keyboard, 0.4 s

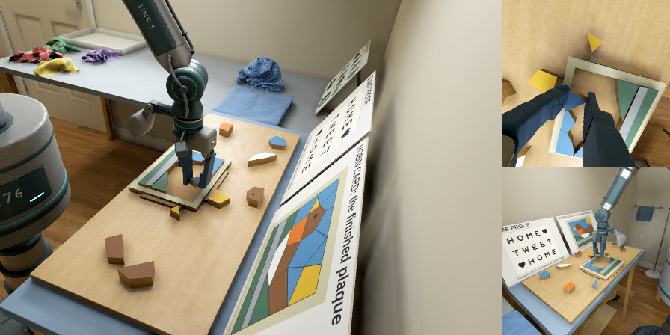R -107 493 628, 0 100 0, -94 0 35, 28. Camera 554, 5 58 81, 100 -9 0

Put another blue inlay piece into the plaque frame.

> f6 w1 x3
